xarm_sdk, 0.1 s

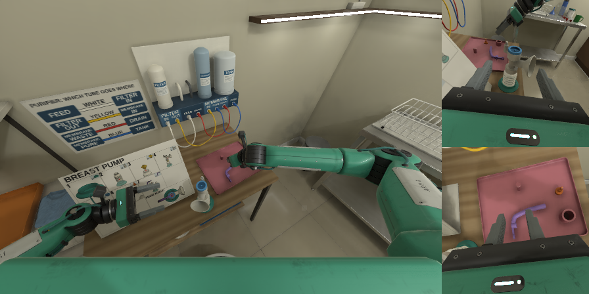R 580 -57 937, 55 31 -78, 49 -87 0, 36. L 359 220 1000, 42 -88 -21, -90 -43 0, 80. Base. Camera 133 1 1498, 68 0 -73, 0 -100 0
right.set_servo_cartesian([579.8, -57.3, 936.5, -179.8, -39.1, 29.5])
right.set_gripper_position(280)
left.set_servo_cartesian([358.7, 220.1, 999.6, 179.5, -78.2, -64.1])
left.set_gripper_position(616)
base.move(0.0, 0.0, 0.0)

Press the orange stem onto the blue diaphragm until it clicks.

right.set_servo_cartesian([618.1, -85.0, 911.3, -179.8, -39.7, 25.5])
left.set_servo_cartesian([358.7, 220.4, 999.3, 179.5, -78.2, -64.1])
base.move(0.0, 0.2, 0.0)
